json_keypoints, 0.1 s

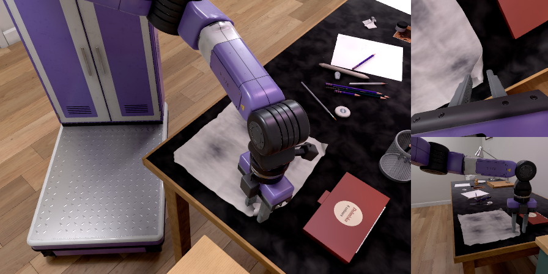R 572 517 775, 0 0 -100, 89 46 0, 34. Camera 920 382 1436, -64 4 -77, 5 100 1
{"arm": {"points": [571.8, 516.3, 894.6, 547.7, 504.2, 774.6, 595.6, 529.0, 774.6]}}

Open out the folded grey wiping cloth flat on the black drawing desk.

{"arm": {"points": [570.0, 517.7, 894.4, 545.9, 505.7, 774.4, 593.8, 530.5, 774.4]}}
